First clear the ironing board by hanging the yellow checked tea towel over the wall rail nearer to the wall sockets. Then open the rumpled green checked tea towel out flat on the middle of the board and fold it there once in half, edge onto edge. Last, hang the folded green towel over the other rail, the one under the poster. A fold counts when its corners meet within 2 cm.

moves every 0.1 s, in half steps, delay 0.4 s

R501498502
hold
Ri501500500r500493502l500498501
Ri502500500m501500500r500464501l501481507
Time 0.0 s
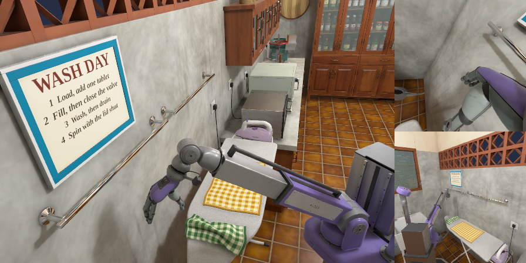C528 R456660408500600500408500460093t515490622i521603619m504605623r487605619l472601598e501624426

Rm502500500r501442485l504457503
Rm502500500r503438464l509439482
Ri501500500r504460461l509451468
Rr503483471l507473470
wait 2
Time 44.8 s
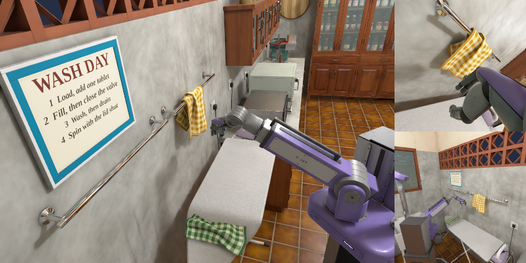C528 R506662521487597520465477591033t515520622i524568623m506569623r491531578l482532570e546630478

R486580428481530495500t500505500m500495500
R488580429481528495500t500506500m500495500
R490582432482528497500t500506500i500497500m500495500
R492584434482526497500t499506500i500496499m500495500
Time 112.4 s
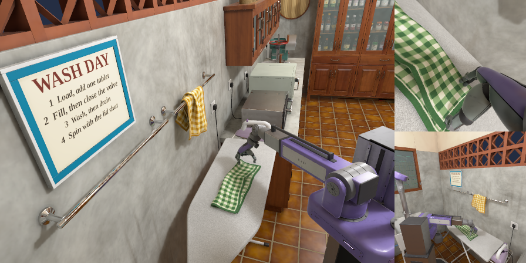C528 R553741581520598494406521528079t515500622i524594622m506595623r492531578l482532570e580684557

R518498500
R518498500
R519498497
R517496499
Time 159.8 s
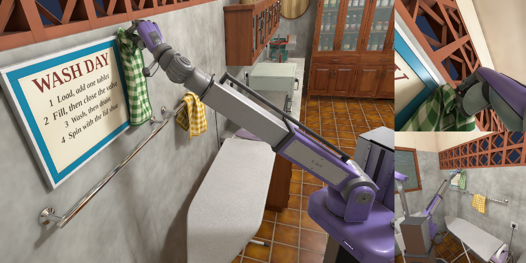C528 R438529484430504571493400499000t519540619i526555621m505554622r492529564l483531556e498570450

hold
hold
hold
hold
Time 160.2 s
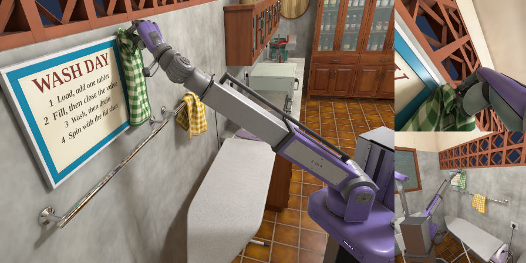C528 R438529484430504571493400499000t519540619i526555621m505554622r492529564l483531556e498570450

R501514504499500498500
R500532506497500497500
R497542505497500497500
R497546505496498495500
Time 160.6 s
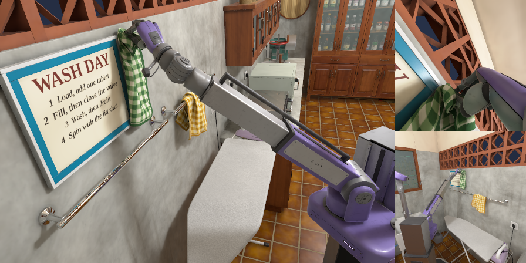C528 R438529484430504571493400499000t519540619i526555621m505554622r492529564l483531556e498570450

R500544503496498495500
R500544503495498494500
R498544501491496492500
R498542501487494487500
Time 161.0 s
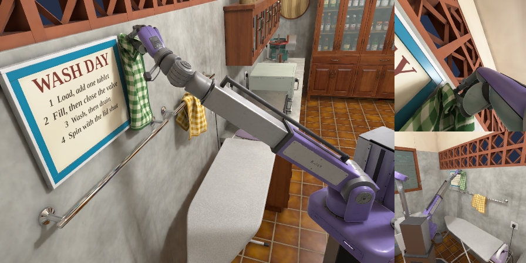C528 R438536484430507571491400501000t519540619i526555621m505554622r492529564l483531556e498575451

R501540502480494483500
R501538502475492479500
R500534500474492478500
R500530500475492479500
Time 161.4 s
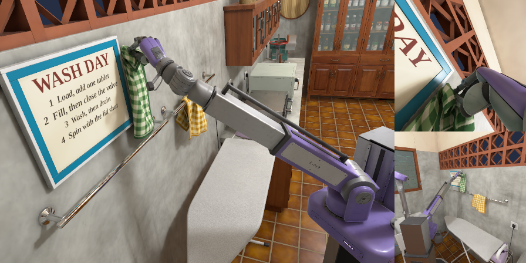C528 R437545485428514568486401505000t519540619i526555621m505554622r492529564l483531556e500580451

R500526500479492481500
R500522500482494484500
hold
Rm499480487
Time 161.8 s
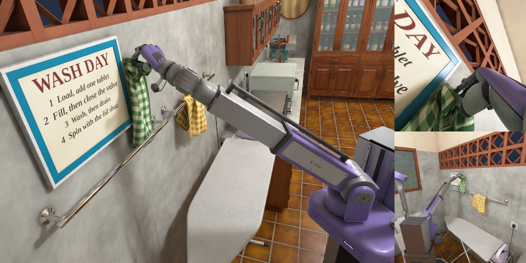C528 R437554485428535561472406520000t519540619i526554621m505554622r492529564l483531556e504577451

R502498499499500498500
hold
hold
hold
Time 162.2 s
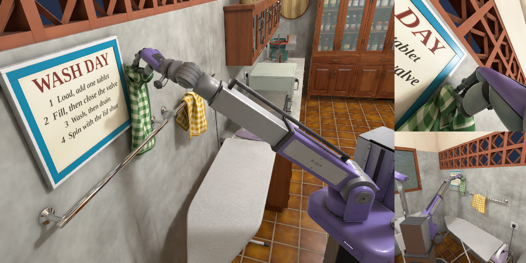C528 R437558485430546554463411529000t519539620i526554621m505554622r492529564l483531556e504575452

hold
hold
hold
R501508502495498494500
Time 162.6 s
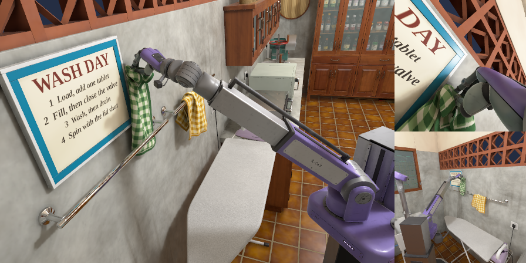C528 R437558484430547554463412529000t519539620i526554621m506554622r492529564l483531556e504574451

R503518500490496485500
R504526502484494477500
R504532502481494474500
R504536502478494471500
R503536500480494470500
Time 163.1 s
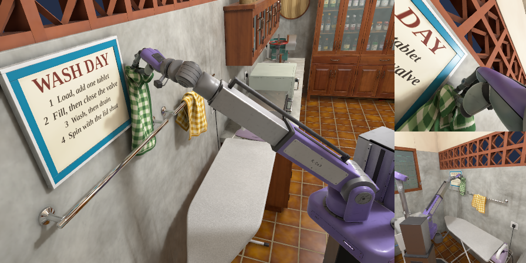C528 R437559484431550552460414530000t519539620i526554621m506554622r492529564l483531556e505573452

R504536502480494470500
R504536502480494470500
R504538502479492468500
R503540500480492470500
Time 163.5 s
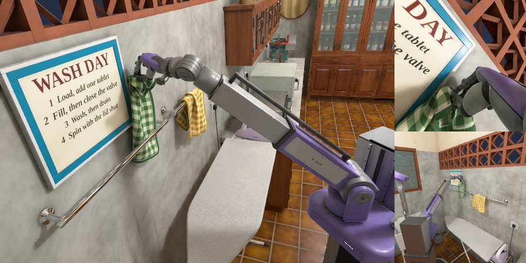C528 R438567484440569541444427539000t519539620i526554621m506553621r492529564l483531556e505568455

R504540502481494471500
R503538500483496473500
R503534500484496474500
R503526500488496479500i489474486m499482489
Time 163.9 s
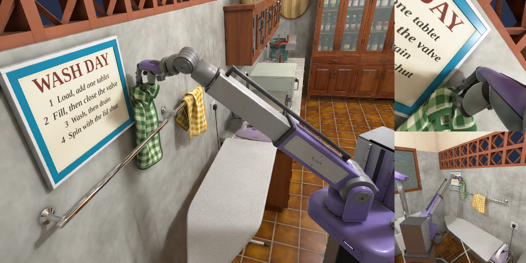C528 R439576484455585528428447545000t519539620i526554621m506553621r492529564l483531556e502564459

R504514502493498488500t504539473
R503504500
hold
hold
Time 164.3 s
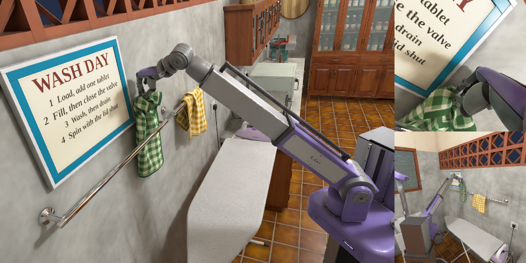C528 R439585483471594516418467547000t519539620i526554621m506552620r492529564l483531556e498562463

hold
hold
hold
R504498502
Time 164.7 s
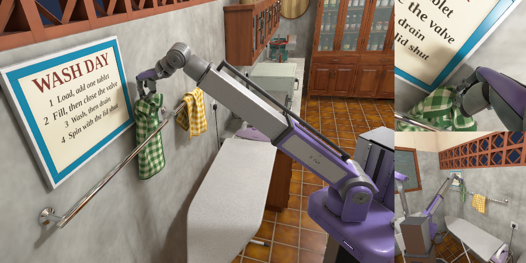C528 R440586483474596514417470547000t519538620i526553621m505552620r492529564l483531556e497562464

hold
hold
hold
hold
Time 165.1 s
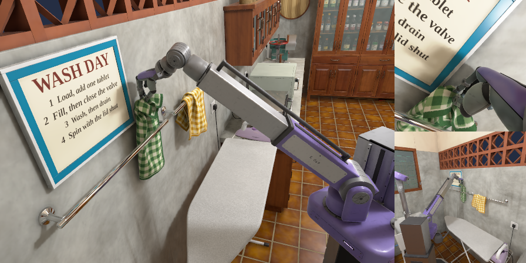C528 R440586483474596514417470547000t519538620i526553621m505552620r492529564l483531556e497562464

hold
hold
hold
hold
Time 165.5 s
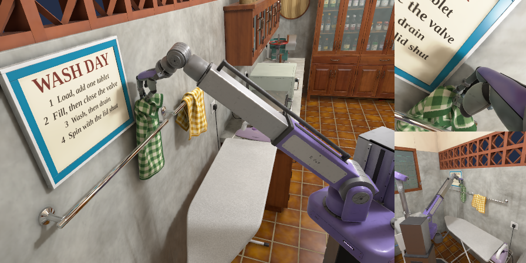C528 R440586484474596514417470547000t519538620i526553621m505552620r492529564l483531556e497562464

hold
hold
hold
R515498496496498493500
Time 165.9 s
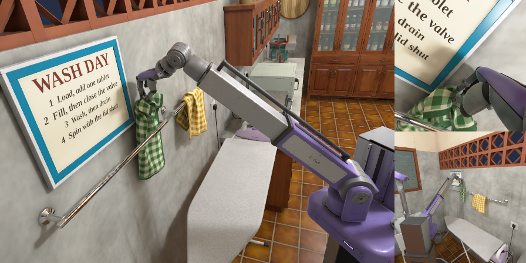C528 R440586484474596514417470547000t519538620i526553621m505552620r492529564l483531556e497562464

R528502490493496488500
R535504486491496486500
R537506485491496486500
R537508485494496490500
R536512483495496491500
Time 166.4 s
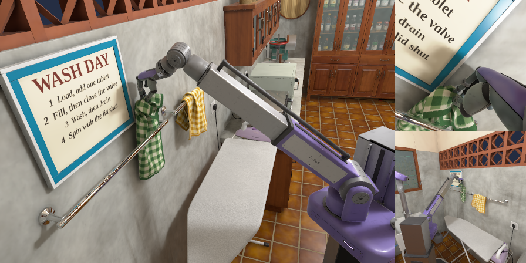C528 R441586483477596513416474547000t519538620i526553621m505552620r492529564l483531556e498561464

R534516485
R532518486499498496500
R534518487
R531516487497498497500t503540473
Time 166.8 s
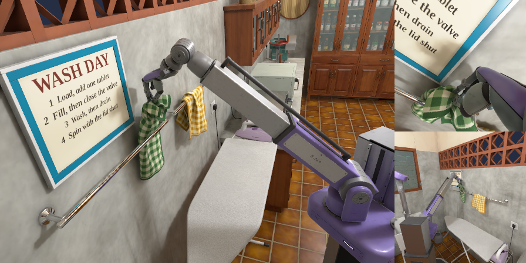C528 R449588480484598507413483546000t519538620i526553621m505552620r492529564l483531556e502560463

R520510493
hold
R503498500m499482489
hold
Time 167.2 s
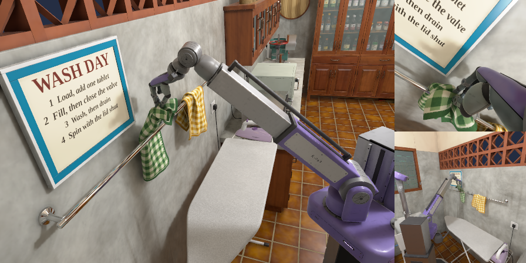C528 R455592476487599507412485545000t519538620i526553621m505551620r492529564l483531556e508564462

hold
hold
hold
hold
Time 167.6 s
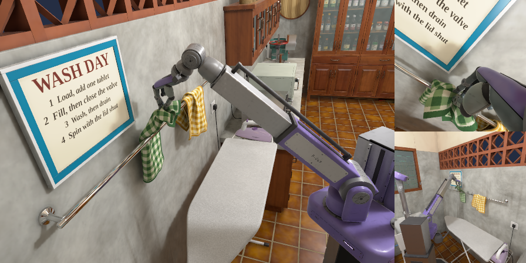C528 R457593476487599506411486544000t519538620i526553621m505551620r492529564l483531556e509564461

hold
hold
hold
hold
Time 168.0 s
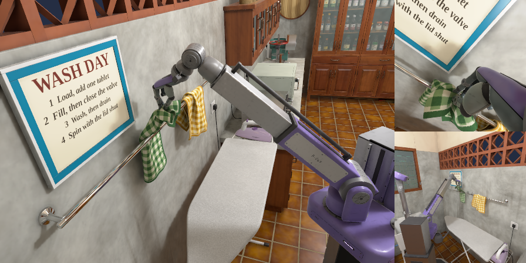C528 R457593476488599506411486544000t519538620i526553621m505551620r492529564l483531556e508564461

hold
hold
hold
hold
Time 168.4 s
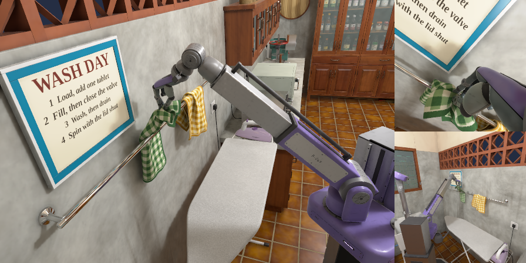C528 R457593476487599506411486544000t519538620i526553621m505551620r492529564l483531556e508564461

hold
hold
hold
hold
